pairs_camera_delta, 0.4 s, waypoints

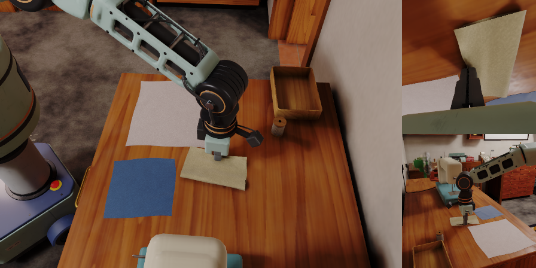R 39 60 762, 1 61 79, -17 78 -60, 1. Camera 633, -1 -61 -79

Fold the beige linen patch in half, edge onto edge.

position x=-1 y=-6 z=-14 rotation rx=-0.4 ry=-0.3 rz=-0.2 grip=-1
